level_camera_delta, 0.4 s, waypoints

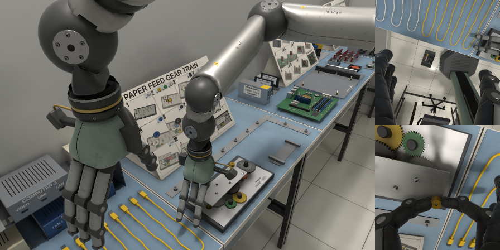R 9 572 515, 0 100 -1, -43 0 -90, 11, tips 0 -17 129, 23 87 140, 0 12 131, -23 90 139. L -115 306 286, 0 100 0, 49 0 87, 126, tips 0 76 145, 23 -74 147, 0 -74 147, -23 -74 147. Base. Camera 1426, -3 55 84, 100 5 0

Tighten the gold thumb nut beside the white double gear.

R499500501501590500489t500504499i500500500m500496498r500503498 L500500500500500500500
